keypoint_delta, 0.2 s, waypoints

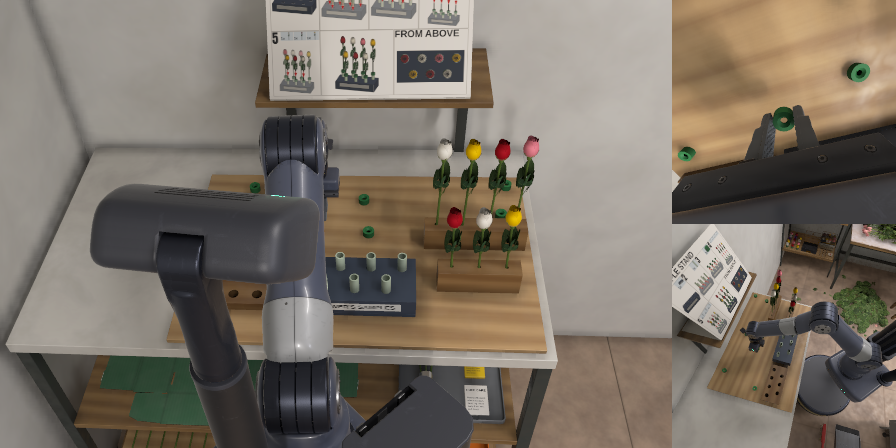R -99 1128 1120, 0 100 0, 100 0 -6, 25. Base. Camera 2014, -3 72 69, 100 5 0

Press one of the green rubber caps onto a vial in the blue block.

R496484473525499497475499501
